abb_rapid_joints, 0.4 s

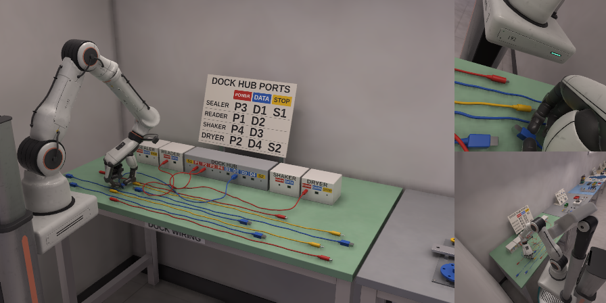R joints 13 28 113 -12 89 170, 416 -47 3, -1 0 -100, -80 60 0, 0, tips 24 51 153, 26 80 156, 9 62 102, -14 57 91, -30 55 82. Torso joints 521. Base. Camera -1118 -1146 831, 87 36 -35, 38 -92 -1
MoveAbsJ [12.9,27.6,113.2,-11.7,88.8,169.6], vmax, fine, tool0;
g_MoveTo 0.0;
Set_thumb [24.2,51.2,153.3];
Set_index [25.9,80.3,155.7];
Set_middle [8.8,61.6,102.1];
Set_ring [-14.2,57.1,90.9];
Set_little [-29.9,55.4,82.2];
Set_torso [521.3];
Set_base [0.0,0.0,0.0];

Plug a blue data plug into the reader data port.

MoveAbsJ [11.9,25.7,112.4,-13.4,92.2,168.6], vmax, fine, tool0;
Set_thumb [28.2,74.2,141.3];
Set_index [30.7,59.0,142.6];
Set_middle [8.9,61.7,94.7];
Set_ring [-14.1,58.0,84.6];
Set_little [-29.3,56.9,76.9];
Set_base [0.1,0.2,0.0];
